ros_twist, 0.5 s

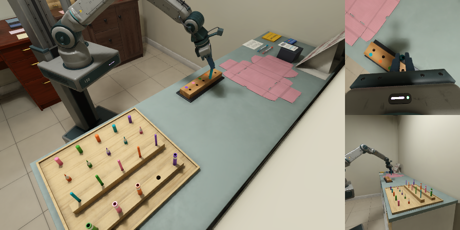R 764 226 174, 46 18 -87, 37 -93 0, 13. Camera 942 -566 657, -30 61 -73, 89 46 2

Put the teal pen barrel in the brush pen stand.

twist: {linear: {x: -0.010, y: 0.228, z: -0.035}, angular: {x: 0.00, y: 0.01, z: 0.21}}
gripper: {position: 0.000}
